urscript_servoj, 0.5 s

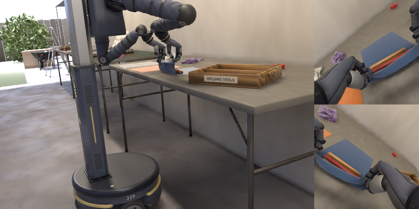R joints 65 43 -100 135 21 -86 101, 396 -103 893, 0 7 -100, 100 -2 0, 0, tips 14 45 122, 17 57 126, 4 53 124, -12 49 122, -28 50 109. L joints 1 13 -32 132 -6 -92 34, 400 89 879, 0 -7 -100, -100 2 0, 0, tips 16 -44 122, 21 -57 125, 4 -54 124, -12 -51 122, -27 -52 109. Torso joints 737. Base. Camera -418 -1678 1086, 39 89 -25, 91 -42 -8
servoj([1.1393, 0.7544, -1.7497, 2.3501, 0.3612, -1.4975, 1.7617]) # right
rq_move(255) # right
set_thumb([0.014, 0.045, 0.122]) # right
set_index([0.017, 0.057, 0.126]) # right
set_middle([0.004, 0.053, 0.124]) # right
set_ring([-0.012, 0.049, 0.122]) # right
set_little([-0.028, 0.050, 0.109]) # right
servoj([0.0107, 0.2327, -0.5621, 2.2971, -0.1018, -1.6021, 0.5995]) # left
rq_move(255) # left
set_thumb([0.016, -0.044, 0.122]) # left
set_index([0.021, -0.057, 0.125]) # left
set_middle([0.004, -0.054, 0.124]) # left
set_ring([-0.012, -0.051, 0.122]) # left
set_little([-0.027, -0.052, 0.109]) # left
set_torso([0.737])
set_base([0.000, 0.000, 0.0000])

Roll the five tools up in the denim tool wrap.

servoj([1.1473, 0.7575, -1.7419, 2.3434, 0.3739, -1.4903, 1.7524]) # right
set_thumb([0.019, 0.067, 0.111]) # right
set_index([0.019, 0.037, 0.118]) # right
set_middle([0.005, 0.046, 0.121]) # right
servoj([0.0296, 0.2394, -0.5643, 2.2919, -0.0879, -1.6095, 0.6077]) # left
rq_move(253) # left
set_thumb([0.017, -0.053, 0.118]) # left
set_index([0.021, -0.048, 0.122]) # left
set_middle([0.004, -0.052, 0.123]) # left
set_ring([-0.012, -0.052, 0.122]) # left
set_little([-0.027, -0.053, 0.109]) # left
set_base([0.000, 0.000, -0.0001])
